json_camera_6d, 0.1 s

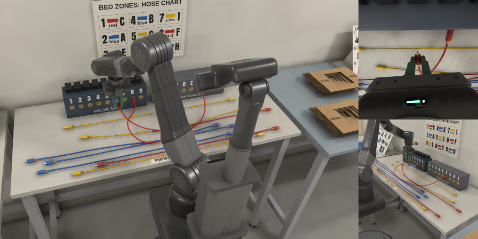R -274 -67 1466, -6 76 64, 92 -22 34, 15. Base. Camera 1006, 6 -76 -65
{"arm": {"position": [-0.274, -0.067, 1.466], "rotation": [-0.399, -0.608, 0.686, 0.915, -0.218, 0.339], "gripper": 0.015}, "base": [0.000, 0.000, 0.000]}

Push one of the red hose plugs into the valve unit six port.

{"arm": {"position": [-0.278, -0.067, 1.486], "rotation": [-0.332, -0.623, 0.708, 0.941, -0.173, 0.289], "gripper": 0.000}, "base": [0.000, 0.000, 0.000]}
